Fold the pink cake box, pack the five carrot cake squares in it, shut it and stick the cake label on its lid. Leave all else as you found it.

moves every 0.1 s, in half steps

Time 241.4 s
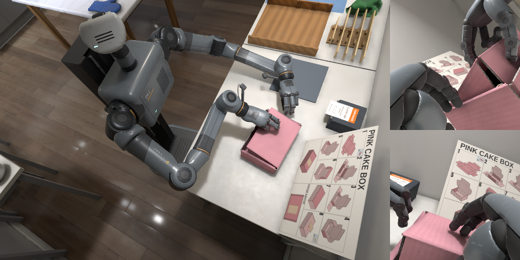C562 R548716355545589506571468438058t516511623i527583625m506588625r487540568e459687292 L571723373502574433497567574036t517481624i525432624m506425624r487459566e497702463

R494496515506492529500 L541436524500474500500i500499500
R490496517508492530500m500492499r500500499 L552452526500456500500i501493501
R488498512511492529500t501505500m500490499 L557464525498448499500i501492501
R484504507513492529500t500496501m500491500e500490493 L561468522498444496500
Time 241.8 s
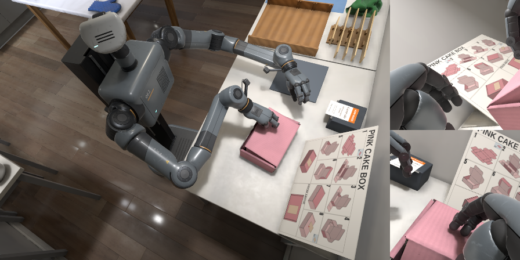C562 R545715358524596514580489441049t517519623i527583625m506586624r487540567e460685293 L584713378524574437474567569039t517481624i526426625m506425624r487459566e496699470

R479512499515492525500t500494501m500491500 L564474517498442496500
R478518494516492524500t500493501 L565482508498444499500
R476524493516494524500t500495500 L572492492498444499500
R481524493516494521500t500497500 L577502476498446499500
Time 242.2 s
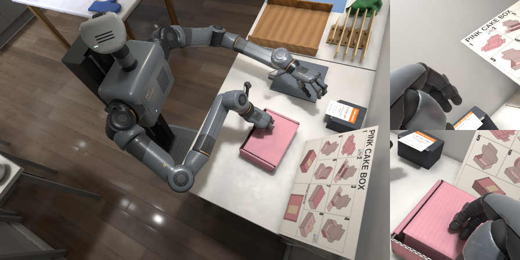C562 R540720358506596526583509445052t517512624i527583625m506579624r487540567e458685290 L600710378547573451448568552040t517481624i526425625m506425624r487459566e497695473

R489516496509496512500m500499500 L573508471498452499500
Rt500499500m500501501 L563508477499460497500
Rm500503501 L538506490499474497500
Rm500504502 Le513474489
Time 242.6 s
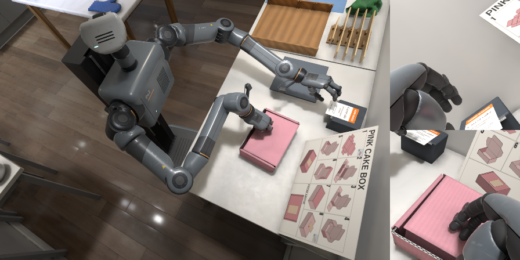C562 R539720358503596529584513447053t517511624i527583625m506578623r487540567e457686289 L611711375558572463438569538040t517481624i526425625m506425624r487459566e507682465

Rm500505502
Rm500505502
R502504497t500503500i500498500m500499501 L502506497t500499500
R503478490498494499500t500505500i500496500m500496501 L502526497i500501500m500501500
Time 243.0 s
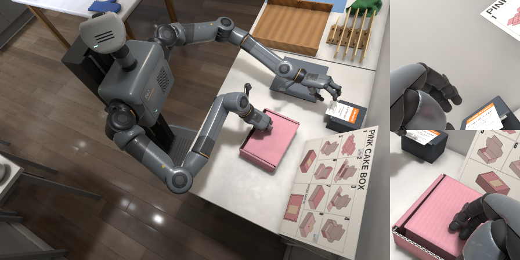C562 R539720358503596528584513447052t517512624i527582625m506579624r487540567e457686289 L611712375559572463438569538039t517481624i526425625m506425624r487459566e507681465

R502454480498486496500 L500548496
R504458465495472488500t500505500i500495500m500495500 L501552494500498500500
R508482451492460482500t500504500i500495500m500494500 L505542491
R508500442490454478500t500504500i499494500m500494500e442486445 L515526486
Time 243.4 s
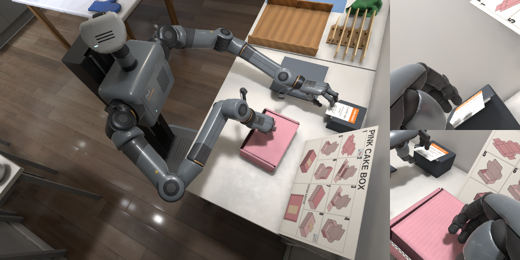C562 R540713349506597525595502468040t517518624i526576625m506572625r487540567e451682282 L612722373559572464438569537038t517480624i526426625m506426624r487459566e505691460

R507506441490454478500t500504500i499494500m500494500 L526512480501500498500
R504506449492460482500t500505500i499494500m500494500 L528502480e485548431
R504504458495466485500t500505500i499494500m500494500 L523506488500498500500e479552425
R501504466495472488500t500505500i499493500m500494500 L516508496e479542434
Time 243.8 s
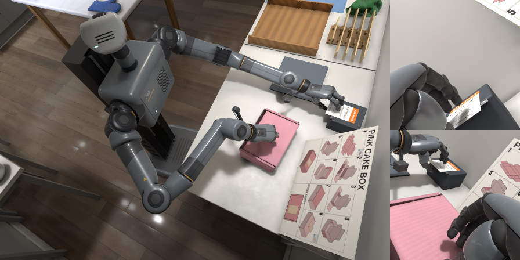C562 R541714339512597521599488497027t517523624i525568625m506565625r487540567e440679273 L618723369559572464438569537038t517480624i526426625m506426624r487459566e502702446

R501504479498484492500t500506500i499493500m500494500 L508506498500500500500e487522460
R500502493t500506500i499493500m500494500 L503502499e496506486
Rt500506500i499493500m500494500 Le501500498
Rt500506499i499493499m500494499
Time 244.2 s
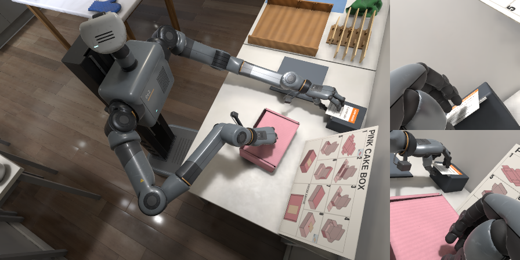C562 R541714337513597521599486502012t517530624i525560625m506557625r487540567e437679272 L618724369559572464438569537038t517480624i526426625m506426624r487459566e500704441

Rt500506499i499493499m500494499
Rt500505500i499494500m500495500
Rt500504500i500495500 L500500500
R499500502t500504500
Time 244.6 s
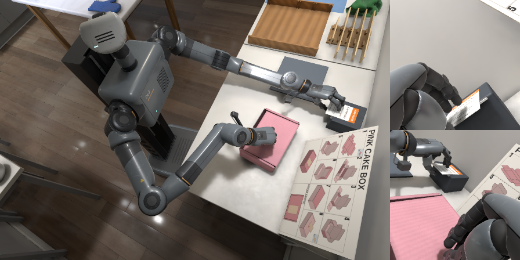C562 R541714337513597521599486501000t517536624i524552625m506551625r487540567e437679272 L618724369559572464438569537038t517480624i526426625m506426624r487459566e500704441

Rt500505500 L500500500
R499500502t500505500
Rt500505500 L500498500
Rt500503499i500498499m500498499r500500499
Rt501507497i500495498m500496498r500500498
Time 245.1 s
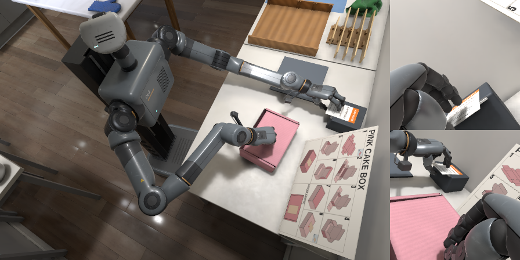C562 R541715338513597521599486501000t517540624i524552625m506551625r487540567e437679272 L618724369559572464438569537038t517480624i526426625m506426624r487459566e500704441

Rt501510496i499494498m500495497r500500497
Rt501513495i499493497m500495497r500500497 Lt500499500
Rr500500497 Lt500495500i500505500m500505500
Rr500500497
Rt502511496r500500497 Lt500495500i500505500m500505500
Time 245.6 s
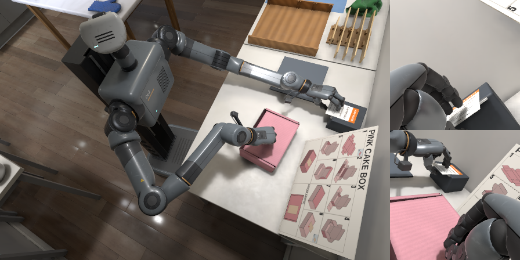C562 R541715338513597521599486501000t516542623i524551624m506549623r487540562e437679272 L618724369559572464438569537029t517476624i526431625m506430624r487459566e500704441

Rr500500497 Lt500496500i500505500m500505500
Rr500500497 Lt500496500i500505500m500505500
Rr500501497 Lt500496500i500505500m500505500
Lt500496500i500505500m500505500
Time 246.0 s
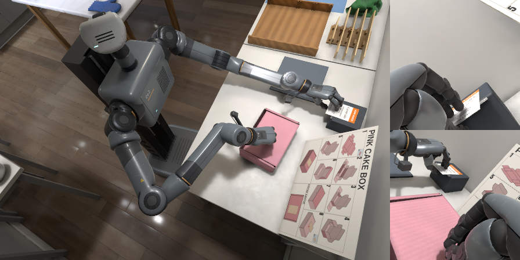C562 R541715338513597521599486501000t517542623i524551624m506549623r487541558e437679272 L618724369559572464438569537019t517471624i525436625m506436624r487459566e500704441

Rr500501499 Lt500495500i500505500m500505500
Rr500501499 Lt500495500i500505500m500505500
Rr500501499 Lt500495500i499505500m500505500
Rr500501499 Lt500495500i499506500m500499500
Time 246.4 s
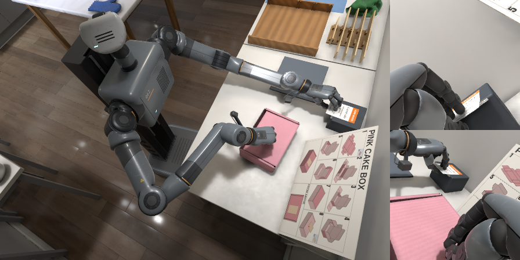C562 R541714338513597521599486501000t517542623i524551624m506549623r487542557e437679272 L618723369559572464438569537010t517467624i525441625m506440625r487459566e500704441

Rr500501499 Lt500494499i500500499m500499499
Rr500501500 Lt500497499i500503499m500503499
Lt500493498i499506498m500506499r500500499
Lt500495498i499508498m500506499r500500497
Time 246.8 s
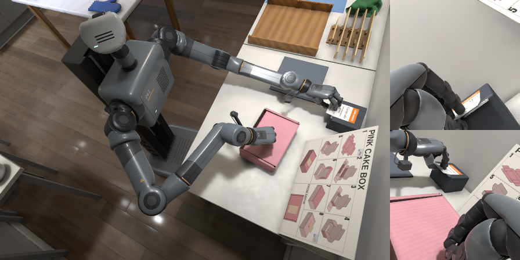C562 R541714338513597521599486501000t517542623i524551624m506549623r486543557e437679272 L618723369559572464438569537006t517463623i524442625m506441625r487459566e500704441

hold
Lr500500497
R502496489498490496500 L500502500m500504498
R506490471493474489500 L500496500
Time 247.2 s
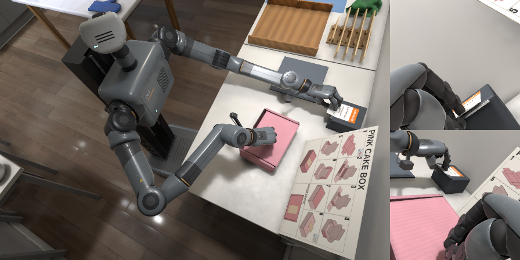C562 R542714336514597521598484507000t517542623i524551624m506549623r486543557e436678271 L618723369559572464438569537002t517461622i524443625m506442624r487459562e501704442

R506486459493466484500 L498486499t501497500m500504498r500500499
R506484459493466484500 L497478498t501496499i500506498r500499498
R503484463493466484500 L494470499t501494498m500503499e517468531
R503484460493464484500 L493462500t502493498i500506498m500503499r500499498e500496512
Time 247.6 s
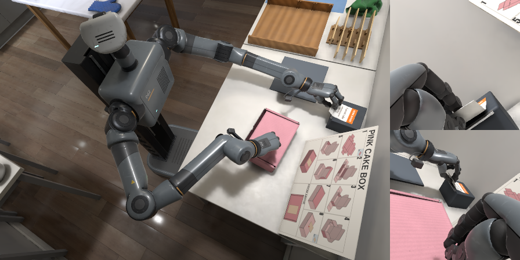C562 R543711328521596520590474534000t517542623i524551624m506549623r486543557e431671267 L617718368559572464439570538000t517460622i524447624m506445623r487458560e504698448

R504484454493462484500 L497448510t501493498m500503499e490518497
R505484452491462483500 L495428509t501492497m500504498r500500498e486526485
R503486463493468484500 L494418506t501491497i500506498e488522477
R501492482498482492500 L495418504t501490496m500504498r500499498e494512471
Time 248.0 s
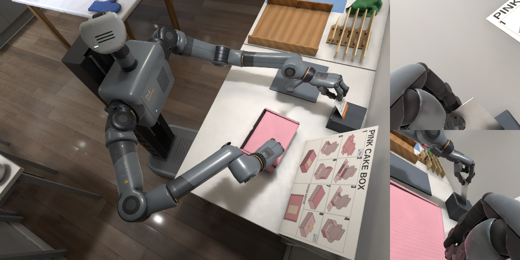C562 R544708320526594520577467555000t517542623i524551624m506549623r486543557e428665266 L617704370559572464438569537000t517459622i524447624m506446623r487458559e502702446

L496434502i499507497e499506474
L497464501e500502484
Lr500500499
hold
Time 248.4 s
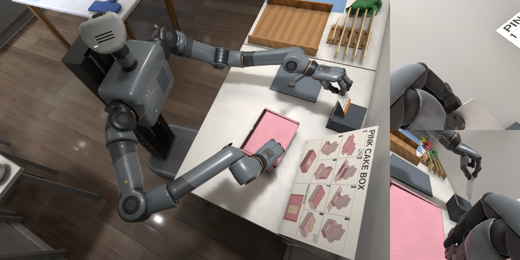C562 R544707319527594521575466557000t517542623i524551624m506549623r486543557e428665266 L616696370559572464438569537000t517459622i524447624m506446623r486457557e501703442

hold
hold
L488500497493502489500
L476498497485504475500
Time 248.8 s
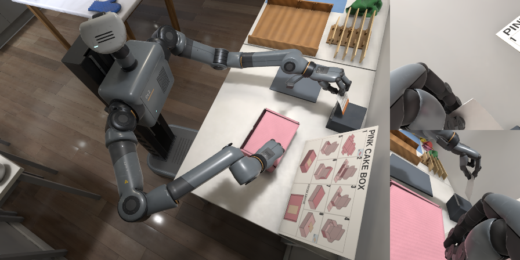C562 R544708319526594521575466557000t517542623i524551624m506549623r486543557e428665266 L614695370563568461442574535000t517459622i524447624m506446623r486457557e500704443

L472498497481506470500
L478492494483502474500e506480569
L484502500486500480500e525438591
L480506502488504481500e522438578
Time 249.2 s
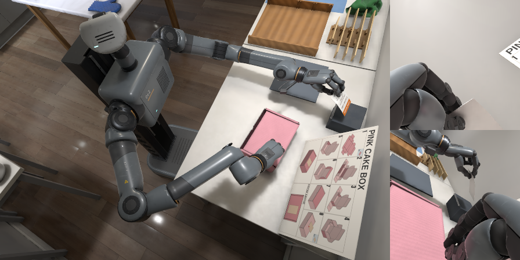C562 R544708319526594521575466557000t517542623i524551624m506549623r486543557e428665266 L610694369573550453458587527000t517459622i524447624m506446623r486457557e500701455

L479510504487504483500e509460547
L478502498488504481500e505482524
L457500486491502483500e482524508
L427500471492498486500e454570491
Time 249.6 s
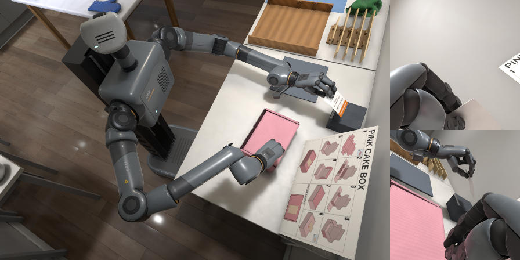C562 R544708319526594521575466557000t517542623i524551624m506549623r486543557e428665266 L603694367577537448470593520000t517459622i524447624m506446623r486457557e500699462

L417498467495494492500
L423498469500492500500
L429500470503492506500
L443502475505494508500
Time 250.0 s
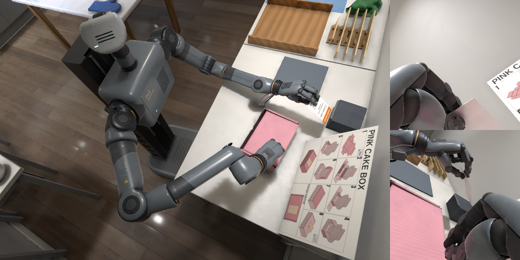C562 R544708319526594521575466557000t517542623i524551624m506549623r486543557e428665266 L586695360579538452467592519000t517459622i524447624m506446623r486457557e483720451

L458496485e414556401
L467494485503498502500e478512490
L470502484505498508500e518490545
L471510485507498509500
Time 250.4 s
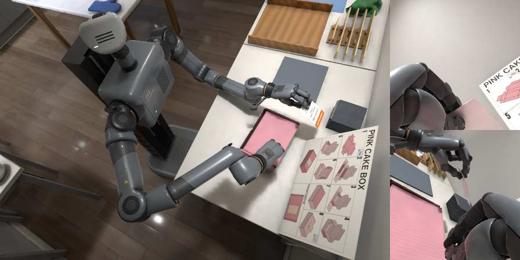C562 R544708319526594521575466557000t517542623i524551624m506549623r486543557e428665266 L579695357578543454463590521000t517459622i524447624m506446623r486457557e474726444

R500498500 L467506481507500509500
L448504467508502514500
L424506451513504522500
L412510444517506526500
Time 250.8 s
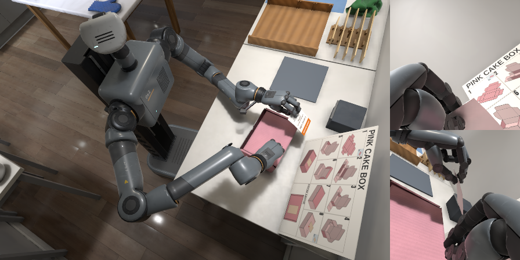C562 R544707319526594521575466557000t517542623i524551624m506549623r486543557e428665266 L566697349571555457453583529000t517459622i524447624m506446623r486457557e478723450

L410510440518506529500e530482497
L415512443517506526500e525486482
L424510451515506523500e516494472
L453504470510504515500
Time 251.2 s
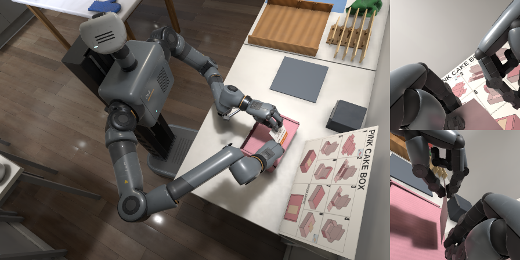C562 R544708319526594521575466557000t517542623i524551624m506549623r486543557e428665266 L548700338558571461441570540000t517459622i524447624m506446623r486457557e483721447

L483500490
hold
hold
hold
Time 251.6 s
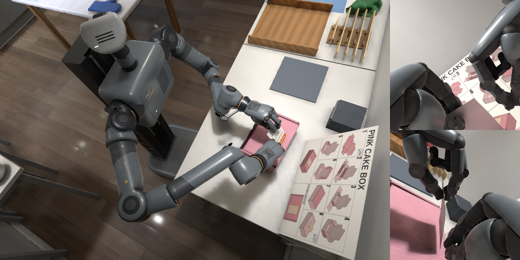C562 R544707319526594521575466557000t517542623i524551624m506549623r486543557e428665266 L547700338557573461440569541000t517459622i524447624m506446623r486457557e483721446

hold
L492514490t502491497m500505498
L484530484
L475538492498500499500
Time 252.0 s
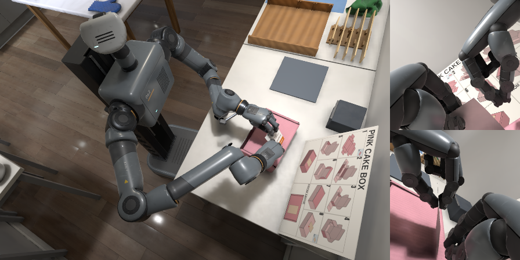C562 R544707319526594521575466557000t517542623i524551624m506549623r486543557e428665266 L544704336557572461440569541000t517460622i524447624m506447623r486457557e482722445

R503502506 L472534509498500496500
R524518538 L469536517496500495500
R546534564 L474538520494500494500
R549536566 L481544517495500492500
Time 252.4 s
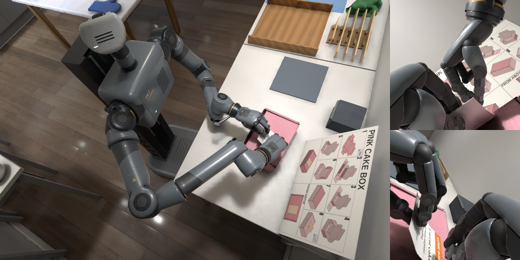C562 R550712328526594521575466557000t517542623i524551624m506549623r486543557e435668269 L538712339560569459443573538000t517460622i524447624m506447623r486457557e473726450

R536532549 L486542512495500492500e467510525
R520532526 L487526506
R505534508
R502536501
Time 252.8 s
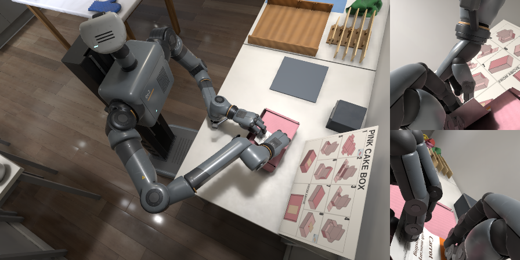C562 R554719333526594521575466557000t517542623i524551624m506549623r486543557e441673272 L537716340562566458445575537000t517460622i524448624m506447623r486457557e469728453

R502534501
R500526500
R499524502499498502500
L503500499
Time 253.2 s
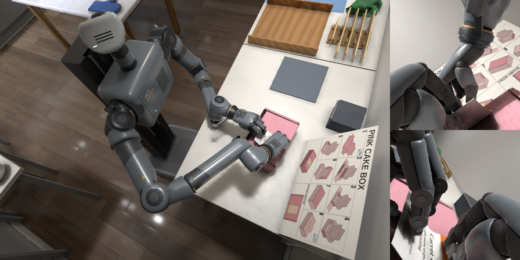C562 R554720332527594521574465557000t517544622i524553625m506550624r486543557e441674273 L536716340562566458445575537000t517460622i524447624m506447623r486457557e469728453

hold
Lt501492497i500505498m500503498
L502498501t500497499i500502499m500501499
L502494501t500501500i500499500m500499500
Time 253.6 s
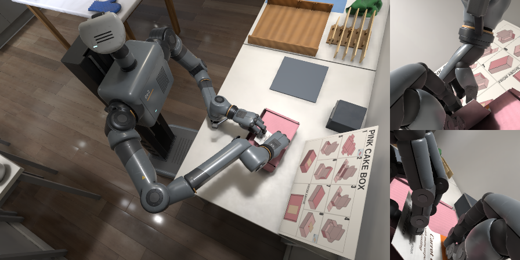C562 R554720332527594521574465557000t517544622i524553625m506550624r486543557e441674273 L537716340562566458445575537000t517460622i524447624m506447623r486457557e469728453

L502492501i500499500m500499500
L501490503t500502500i500498500m500498500
L501490503t500502500i500497500m500497500
L498490503t500505500i501492501m500493501r500501502
